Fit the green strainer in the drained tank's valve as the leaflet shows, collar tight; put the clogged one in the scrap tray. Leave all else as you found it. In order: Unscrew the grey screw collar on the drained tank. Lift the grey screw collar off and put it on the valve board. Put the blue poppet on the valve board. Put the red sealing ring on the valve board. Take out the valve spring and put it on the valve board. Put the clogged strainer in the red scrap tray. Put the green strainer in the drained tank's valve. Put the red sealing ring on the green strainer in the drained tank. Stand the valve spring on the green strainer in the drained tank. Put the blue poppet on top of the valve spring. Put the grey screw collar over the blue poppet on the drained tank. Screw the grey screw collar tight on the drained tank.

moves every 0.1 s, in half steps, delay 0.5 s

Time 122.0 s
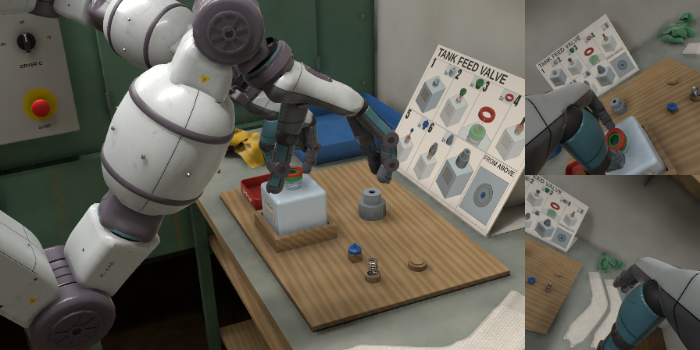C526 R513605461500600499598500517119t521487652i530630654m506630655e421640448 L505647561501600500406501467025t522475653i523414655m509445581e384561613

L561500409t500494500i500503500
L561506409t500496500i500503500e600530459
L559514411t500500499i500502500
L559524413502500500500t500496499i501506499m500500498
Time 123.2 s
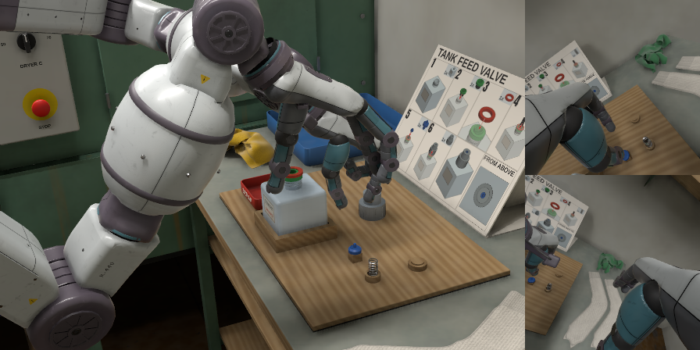C526 R513605461500600499598500517119t521487652i530630654m506630655e421640448 L532646520500600500406500467017t522469653i523417655m509446593e425574594

L500518500
hold
hold
hold
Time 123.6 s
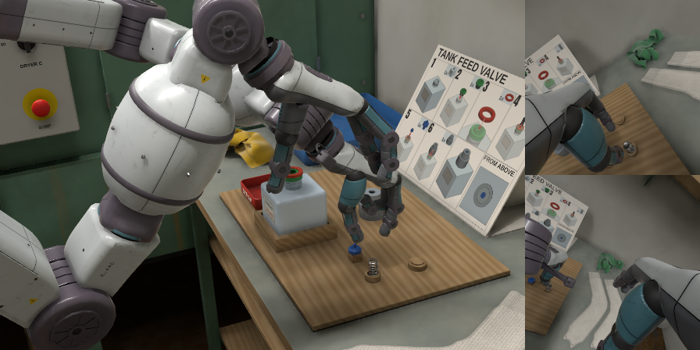C526 R513605461500600499598500517119t521487652i530630654m506630655e421640448 L536659514500600500406500466016t522468653i523417655m509445593e431581588

L500510502
L500520502
L500526500
L500524500e504504496
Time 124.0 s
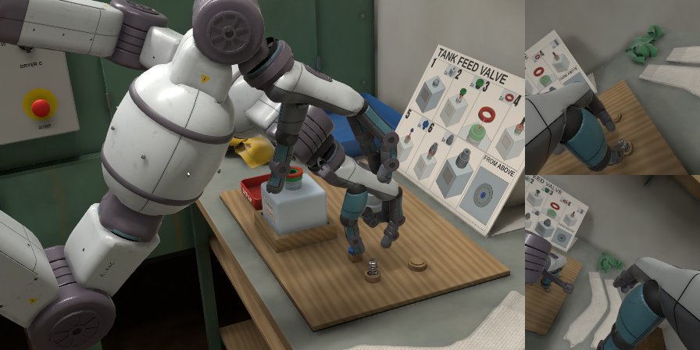C526 R513605461500600499598500517119t521487652i530630654m506630655e421640448 L536663514500600500406500466016t521468653i523417655m509445593e431584586

L500524500
L500520500
L500516500
L500510500
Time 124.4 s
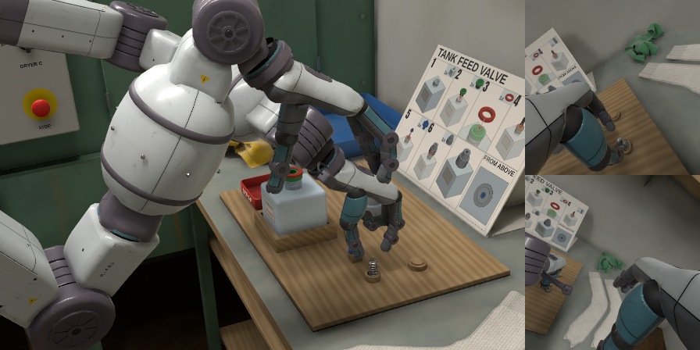C526 R513605461500600499598500517119t521487652i530630654m506630655e421640448 L536666514500600500406500466016t521468653i523417655m509445593e431585586

hold
hold
Lt500497500i499501500
Lt500494500i500504501
